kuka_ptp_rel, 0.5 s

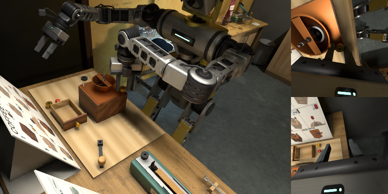R joints 36 69 -24 110 -122 71 29, 522 -382 167, 67 0 -74, 0 -100 0, 58. L joints 89 7 -85 98 -90 95 -31, 361 -50 131, 0 0 -100, -84 54 0, 30. Torso joints 381. Base. Camera 854 452 643, -63 -49 -61, -70 70 16

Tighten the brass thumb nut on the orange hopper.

R: PTP_REL {A1 0.28, A2 -0.04, A3 0.03, A4 -0.02, A5 0.12, A6 0.28, A7 -0.07}
L: PTP_REL {A1 -0.32, A2 -0.03, A3 0.57, A4 0.04, A5 -0.09, A6 0.47, A7 58.56}
SET_torso({t1 -1.7})
